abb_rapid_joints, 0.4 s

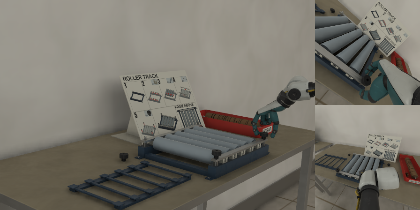R joints -13 70 90 61 -41 16, 414 -593 89, 0 0 -100, 98 -19 -1, 47, tips 15 15 124, 24 78 125, 6 78 125, -10 40 66, -21 39 60. Torso joints 428. Base. Camera 90 1221 532, 39 -90 -19, -91 -40 5
MoveAbsJ [-13.0,70.5,89.7,60.5,-40.9,16.3], vmax, fine, tool0;
g_MoveTo 47.2;
Set_thumb [15.1,15.5,124.1];
Set_index [23.8,77.6,125.3];
Set_middle [6.5,77.7,125.3];
Set_ring [-10.0,40.3,66.2];
Set_little [-21.0,38.9,59.6];
Set_torso [428.0];
Set_base [0.0,0.0,0.0];

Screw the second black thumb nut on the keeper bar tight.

MoveAbsJ [3.4,66.1,75.1,87.9,-56.9,-39.1], vmax, fine, tool0;
Set_thumb [15.4,15.2,123.9];
Set_index [24.2,78.2,125.2];
Set_middle [6.8,78.0,125.3];
Set_ring [-10.0,40.4,65.5];
Set_little [-20.8,38.8,59.7];
Set_base [0.0,0.1,0.0];
